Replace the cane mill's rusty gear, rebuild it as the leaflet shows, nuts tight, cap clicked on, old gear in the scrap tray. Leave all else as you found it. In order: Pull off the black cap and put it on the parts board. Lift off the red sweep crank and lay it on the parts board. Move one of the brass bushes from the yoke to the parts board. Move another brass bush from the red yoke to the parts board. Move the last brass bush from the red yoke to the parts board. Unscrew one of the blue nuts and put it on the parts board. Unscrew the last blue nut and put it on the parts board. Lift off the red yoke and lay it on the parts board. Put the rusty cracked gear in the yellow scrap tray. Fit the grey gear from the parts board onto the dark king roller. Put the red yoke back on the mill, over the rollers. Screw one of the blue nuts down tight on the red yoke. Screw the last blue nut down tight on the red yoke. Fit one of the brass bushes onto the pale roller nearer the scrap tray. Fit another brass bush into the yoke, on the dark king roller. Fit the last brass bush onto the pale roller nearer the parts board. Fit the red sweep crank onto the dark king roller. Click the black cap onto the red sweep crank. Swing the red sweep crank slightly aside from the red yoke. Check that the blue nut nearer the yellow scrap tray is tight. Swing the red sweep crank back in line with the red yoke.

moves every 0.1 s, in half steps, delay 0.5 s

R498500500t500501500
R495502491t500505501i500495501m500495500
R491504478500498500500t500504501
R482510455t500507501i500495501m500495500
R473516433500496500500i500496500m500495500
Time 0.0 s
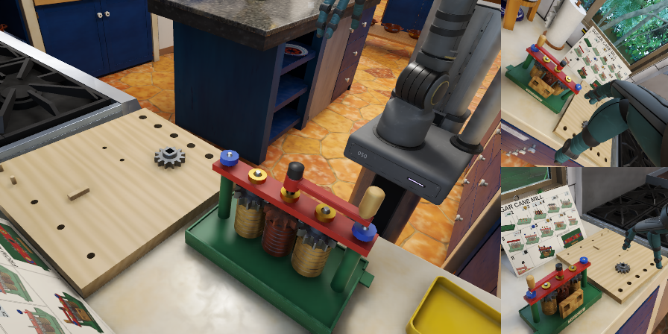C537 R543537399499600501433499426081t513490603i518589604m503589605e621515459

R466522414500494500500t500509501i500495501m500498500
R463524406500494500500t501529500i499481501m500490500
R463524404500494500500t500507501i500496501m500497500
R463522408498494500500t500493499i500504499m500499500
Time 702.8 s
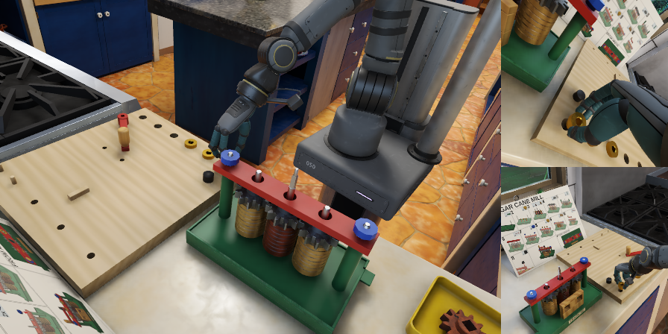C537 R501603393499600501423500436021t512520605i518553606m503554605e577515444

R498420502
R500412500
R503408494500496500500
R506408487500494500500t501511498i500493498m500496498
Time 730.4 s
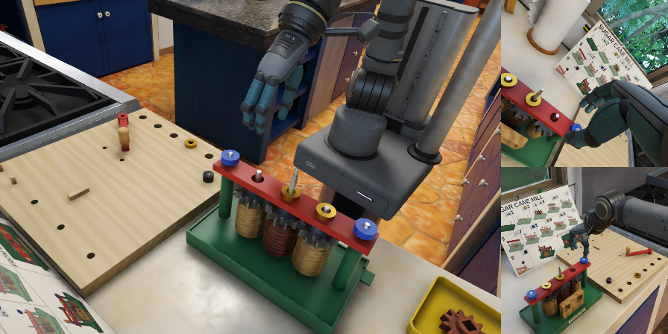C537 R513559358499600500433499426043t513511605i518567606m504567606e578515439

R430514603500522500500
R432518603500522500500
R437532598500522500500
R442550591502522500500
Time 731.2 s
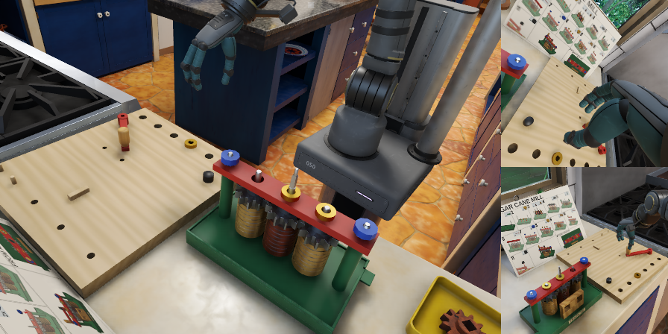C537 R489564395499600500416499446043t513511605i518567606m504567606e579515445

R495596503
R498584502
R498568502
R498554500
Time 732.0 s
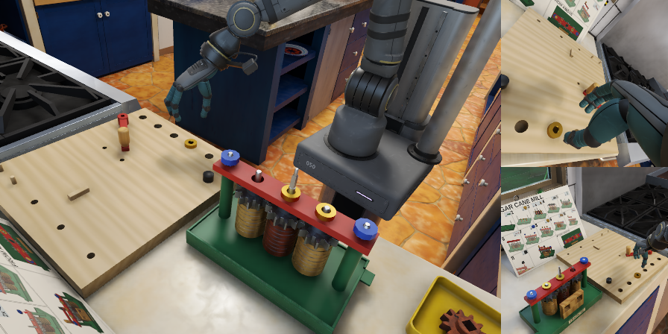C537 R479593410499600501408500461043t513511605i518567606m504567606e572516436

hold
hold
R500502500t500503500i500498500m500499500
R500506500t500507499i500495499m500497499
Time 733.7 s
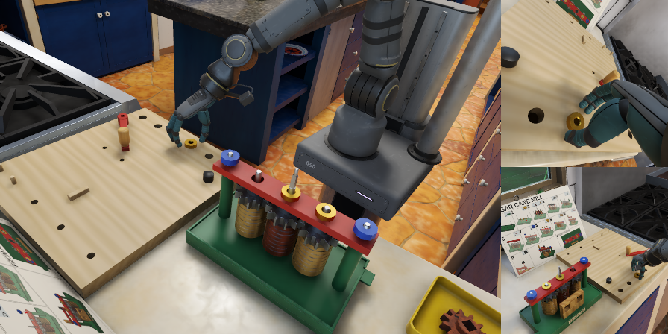C537 R479608410499600501408499461040t513513605i518566605m504566605e566517431

Rt500506500i500495500m500495500
R498502498i500495500m500495500
Rt500505500i500495500m500495500
Rt500505500i500495500m500495500
Rt500505500i500495500m500495500
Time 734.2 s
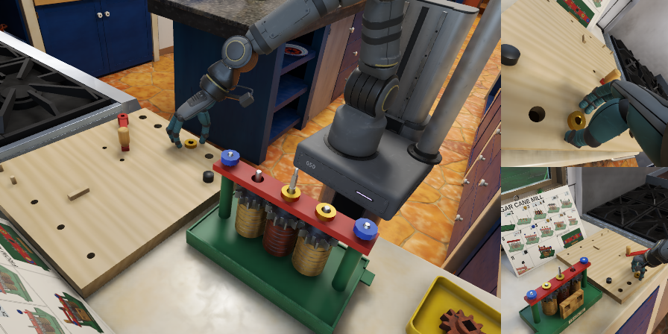C537 R479609410499600501408499461040t513513605i518566605m504565605e565517431

Rt500506500i500495500m500495500
Rt500502500i500495500m500494500
Rt500504499i500498500m500499500
R498502500t500508498i500497499m500498499
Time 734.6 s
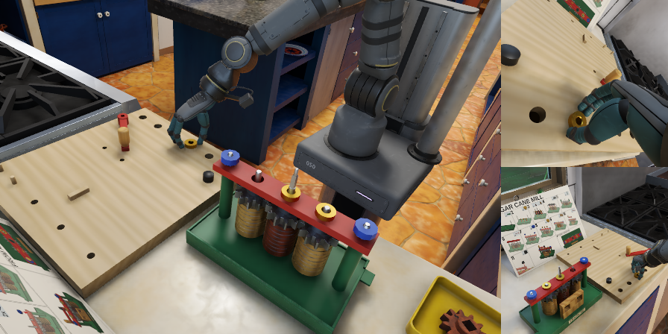C537 R479609409499600501408499461029t513518605i518560605m504559605e565518431

Rt501513496i500495498m500498498
Rt501514496i500494498m500497498
Ri499493498m500495498
hold
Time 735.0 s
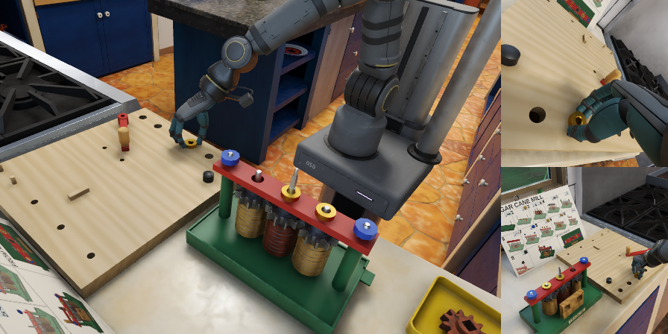C537 R479609409499600501408499461023t513520605i518555606m504555606e565518431

Rt500512497
hold
R498498500
R498496500
R498492500
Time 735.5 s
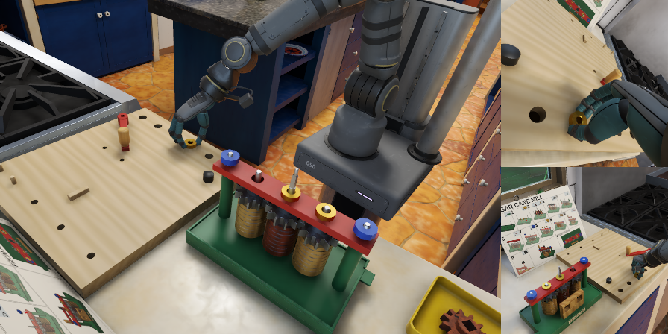C537 R479609410499600501408499461021t513522604i518555605m503556605e565518431

R498488500
R498484500
R498484500
R498484500
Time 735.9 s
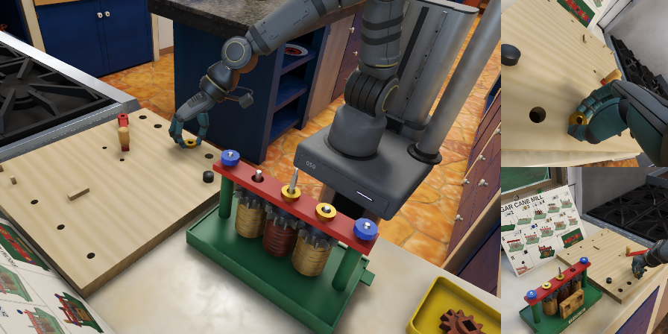C537 R479609409499600501408499461021t513522604i517555605m503556605e565518431

R500484500
R500486500
R500488500
R498492500
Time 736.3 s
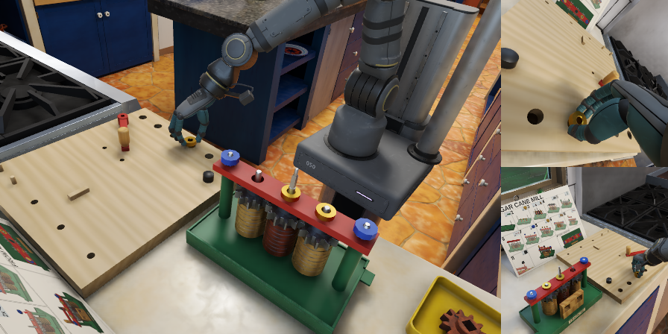C537 R479607409499600501408499461021t513522604i517555605m503556605e566517431

hold
hold
hold
R500496500
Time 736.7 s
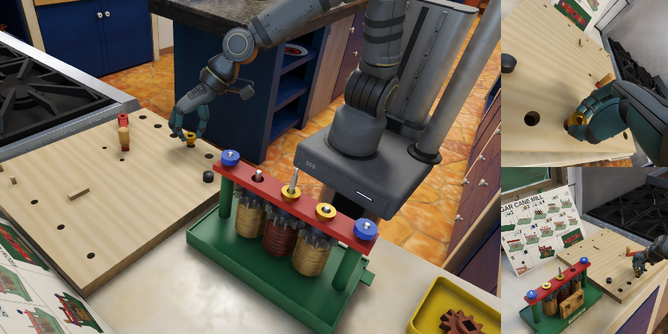C537 R479604410499600501408499461021t513522604i517555605m503556605e567517432

R500490500
R500482500
R498472500
R498460500
R498450500
R500438500
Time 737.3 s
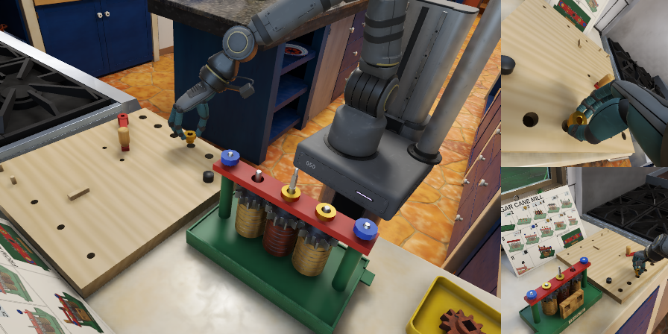C537 R479603410499600501408499461021t513522604i517555605m503556605e568517432

R500428500
R500418498500498500500
R503414494500496500500
R506412487500490500500
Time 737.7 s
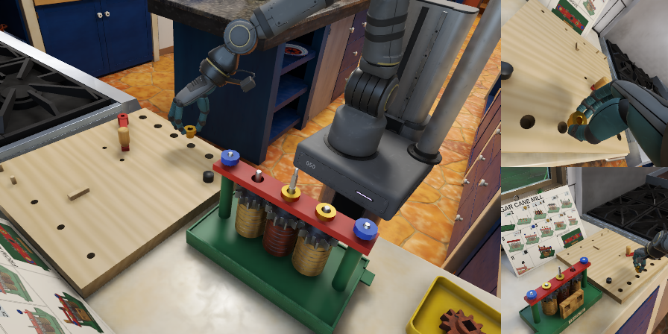C537 R479599409499600501408499461021t513522604i517555605m503556605e569516434

R511414477500484500500
R520422462500478500500
R528432447500478498500t499512497i500492498
R536450434500478498500
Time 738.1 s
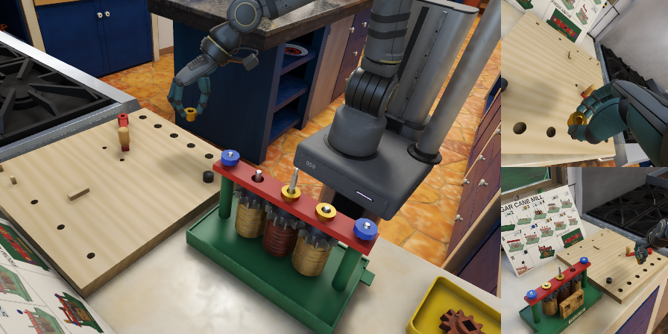C537 R479587409499600500408499461021t513522604i517555605m503556605e574515439

R539464429500478500500
R541480423500478500500
R542490419500478500500
R544496418500478500500
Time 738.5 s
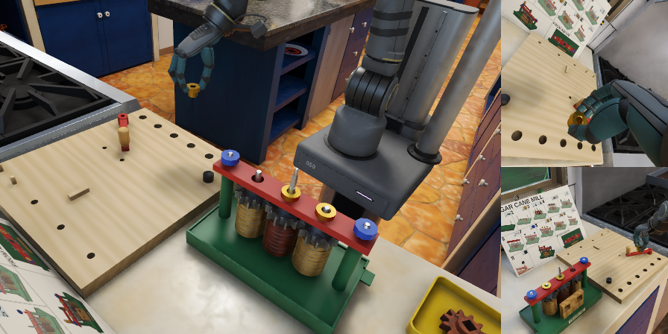C537 R480574407499600500411499455021t513522604i517555605m503556605e577515442

R544498418500478500500
R544500418500478500500
R544500418500478500500
R544500418500478500500t502512497
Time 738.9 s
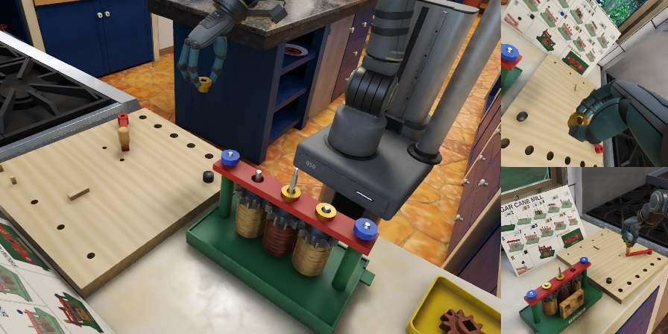C537 R488565394499600500419499442021t511522604i518554605m503556605e578515444

R546500420498478500500
R544500421498478498500
R544500421498480500500
R541500425500486500500
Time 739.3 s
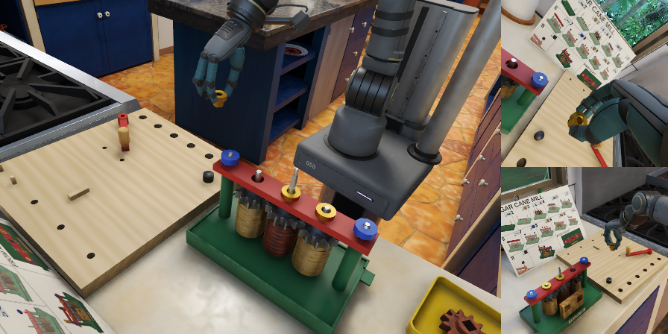C537 R496564380498600501427499431020t511522604i518554605m503556605e578515442

R536504431
R528514444
R520524456
R512530473
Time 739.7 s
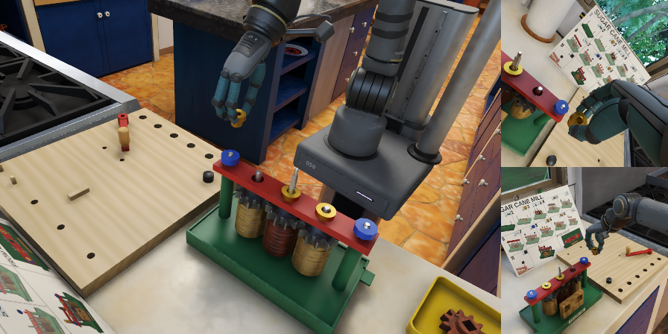C537 R504564365498600500437499422021t512522604i518554605m503556605e577515438

R506530487
R503524496
R500518500
hold
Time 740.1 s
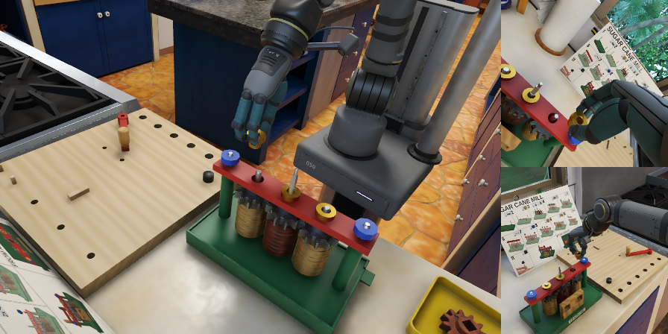C537 R511565353498600500442499419021t512522604i518554605m503556605e576515434

hold
hold
hold
R498502500
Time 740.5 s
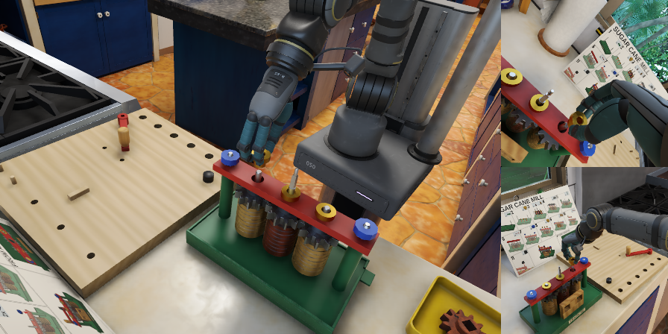C537 R513570349498600500442499419021t512522604i518554605m503556605e576515432

R498504500
R498506500
R498508500
R498508500
R498508500
